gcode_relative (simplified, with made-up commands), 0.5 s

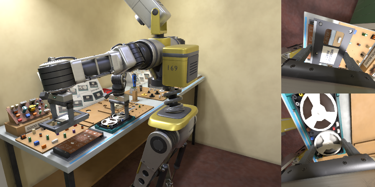R 280 18 837, 0 0 -100, 100 -1 0, 85. L 326 353 931, 0 0 -100, 100 0 0, 101. Base. Camera -421 881 1304, 52 -80 -30, -84 -54 -2

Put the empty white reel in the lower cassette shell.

T1 G91 G1 X-1.1 Y-0.4 Z-1.0 A0.0 B0.0 C0.0 S95.8
T2 G91 G1 X0.0 Y0.0 Z0.0 A0.0 B0.0 C0.0 S95.0
